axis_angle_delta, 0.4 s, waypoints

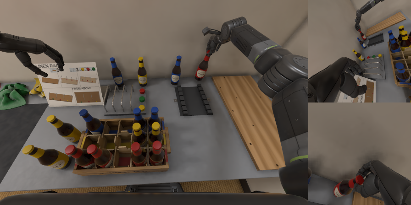R 749 -327 1037, 12 -1 -99, 98 -13 12, 20, tips 16 31 124, 21 66 125, 4 65 126, -13 60 121, -27 62 110. L 443 380 1144, 5 -7 -100, -57 82 -9, 40, tips 15 -19 125, 21 -74 125, 4 -74 126, -13 -75 122, -28 -76 110. Base. Head 0 52. Camera 76 1 1425, 61 0 -79, 0 -100 0

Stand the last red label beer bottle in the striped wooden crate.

right position: -1.9 1.5 5.5; rotation: -0.04 0.03 1.00 2.1; gripper: 0.5; thumb: 0.0 1.5 -0.5; index: 0.0 -0.7 -0.2; middle: 0.0 -0.8 -0.3; ring: 0.0 -0.1 0.0; little: 0.0 -0.1 0.0
left position: 0.0 0.0 0.1; gripper: 4.0; thumb: 0.0 0.0 0.0; middle: 0.0 0.0 0.0; ring: 0.0 0.0 0.0; little: 0.0 0.1 0.0
base: 0.0 0.0 0.0
head: -0.1 0.0
